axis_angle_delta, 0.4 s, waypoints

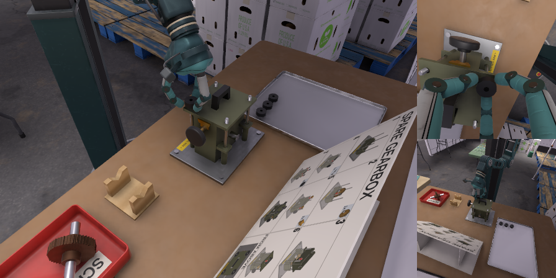R 186 -360 164, 0 -1 -100, -45 89 -1, 31, tips 0 -24 152, 20 12 152, -21 12 152. Base. Camera 120 -893 571, 14 69 -70, 98 -19 1

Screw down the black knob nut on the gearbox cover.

position: 0.1 0.2 -0.1; rotation: 0.90 0.06 0.43 0.2; gripper: 4.6; thumb: 0.0 -0.7 0.1; index: 0.7 0.4 0.0; middle: -0.7 0.4 0.0
base: 0.0 0.0 0.0
